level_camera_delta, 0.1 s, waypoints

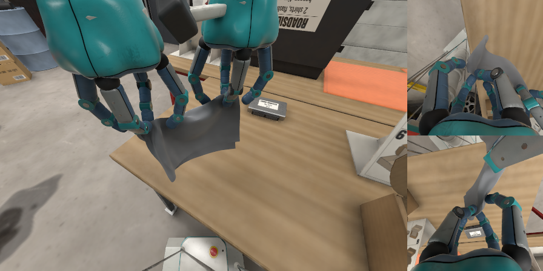R 37 121 189, 0 100 0, -9 0 100, 0, tips 0 -4 123, 32 0 124, 0 10 123, -31 0 123. L -77 124 135, 0 100 0, -9 0 100, 0, tips 0 7 121, 31 0 123, 0 -5 120, -31 0 123. Base. Head 0 48. Camera 1148, 0 74 67, 100 0 0

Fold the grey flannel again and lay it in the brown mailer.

R500500499500499500499t500515490i501500501m500480487r499500501 L501500499500499500501t500493496i500500500m500511493r499500501 B498502478 E500497
